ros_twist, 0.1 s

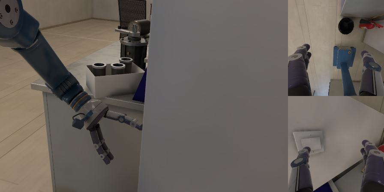R 600 -355 881, -9 -82 -57, -5 57 -82, 126, tips 0 -76 145, 12 74 147, -12 74 147. L 663 224 1081, 0 0 -100, 0 -100 0, 126, tips 0 75 145, 12 -74 147, -12 -74 147. Camera 53 -548 1285, 88 23 -41, 28 -96 7

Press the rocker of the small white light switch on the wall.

right_twist: {linear: {x: 0.000, y: 0.180, z: 0.001}, angular: {x: 0.00, y: 0.00, z: 0.00}}
right_gripper: {position: 0.126}
right_thumb: {thumb_x: 0.000, thumb_y: 0.000, thumb_z: 0.000}
right_index: {index_x: 0.000, index_y: 0.000, index_z: 0.000}
right_middle: {middle_x: 0.000, middle_y: 0.000, middle_z: 0.000}
left_twist: {linear: {x: 0.000, y: 0.000, z: 0.000}, angular: {x: 0.00, y: 0.00, z: 0.00}}
left_gripper: {position: 0.126}
left_thumb: {thumb_x: 0.000, thumb_y: 0.000, thumb_z: 0.000}
left_index: {index_x: 0.000, index_y: 0.000, index_z: 0.000}
left_middle: {middle_x: 0.000, middle_y: 0.000, middle_z: 0.000}
